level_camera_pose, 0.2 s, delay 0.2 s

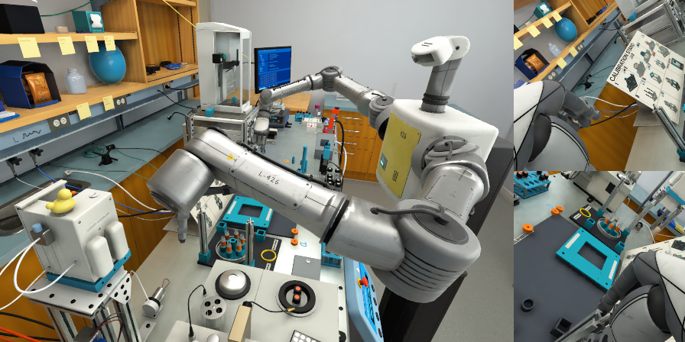R 46 537 1297, 0 100 0, -24 0 -97, 7, tips 16 35 134, 16 69 136, 7 47 80, -11 43 71. L -167 380 507, -12 97 23, 44 26 -86, 104, tips 9 10 133, 25 -112 135, 6 -113 135, -11 -113 131. Base. Camera 731, 1 46 89, 100 -3 0
R512634574500600500476500403007t500500500i500500500m500500500r500500500 L458595377488597523544526414104t500500500i500500500m500500500r500500500 B500500500

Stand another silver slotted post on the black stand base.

R511627573500600500476500403000t502520493i504480493m500500497r500500497
